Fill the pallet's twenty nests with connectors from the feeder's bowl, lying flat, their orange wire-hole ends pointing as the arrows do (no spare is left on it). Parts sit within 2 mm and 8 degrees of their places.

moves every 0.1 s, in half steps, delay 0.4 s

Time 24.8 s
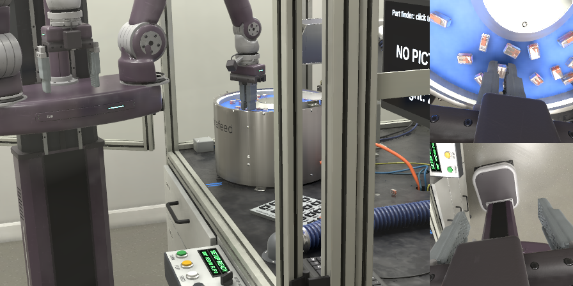C515 R420574623500600500412500453094e376483663 L520618756500600500571500430012e489500738

L525468422
L531490407498502500500
L532500401
L532504401
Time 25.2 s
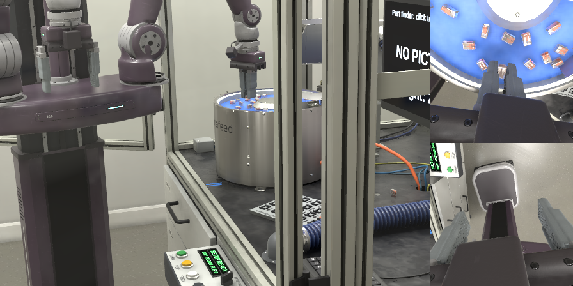C515 R420574623500600500412500453094e376483663 L521607751500600500571500430012e483493731

L530506402498502500500
L527506406
L529508406
L529512404
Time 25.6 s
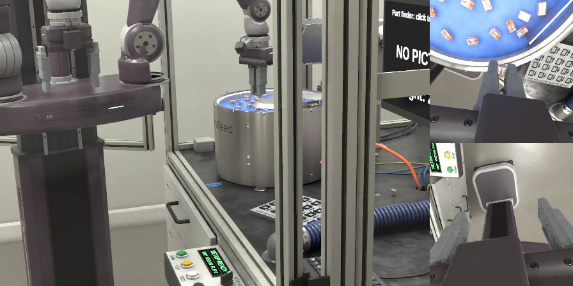C515 R420574623500600500412500453094e376483663 L528604732500600501571501429012e486493722

L527516404498502500500
L526522401
L525528403
L525536403497502497500
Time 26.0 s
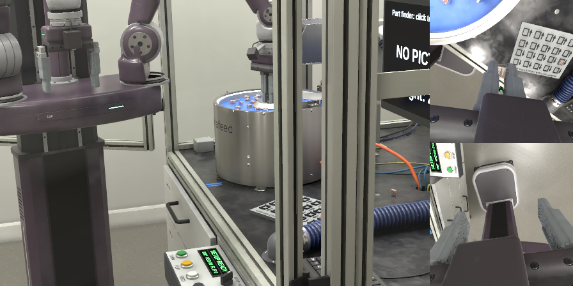C515 R420574623500600500412500453094e376483663 L535606712499600501570501429012e491496713

L526540408
L527544412498502500500
L524550415498502500500
L522558419
